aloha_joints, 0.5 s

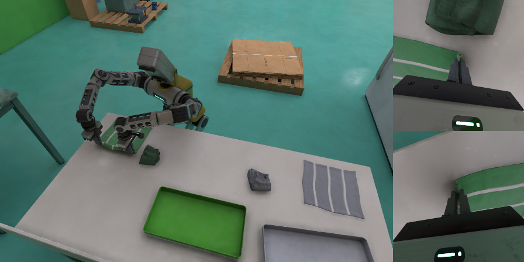R joints 121 11 -125 64 -50 83 110, 532 -93 837, -3 -1 -100, -94 -34 3, 7. L joints 129 23 -124 90 -52 77 -18, 456 105 837, -3 -1 -100, 94 34 -3, 4. Torso joints 182. Base. Camera 826 863 1822, -53 -42 -74, -62 79 0
[2.245, 0.396, -2.157, 1.576, -0.909, 1.340, -0.311, 0.04, 2.105, 0.200, -2.174, 1.122, -0.873, 1.452, 1.925, 0.06, 0.182, 0.000, 0.000, 0.000]

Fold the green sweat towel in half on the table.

[2.443, 0.410, -2.077, 1.852, -0.801, 1.330, -0.088, 0.02, 2.373, 0.445, -2.187, 1.614, -0.846, 1.411, 2.092, 0.07, 0.182, 0.000, 0.000, 0.000]
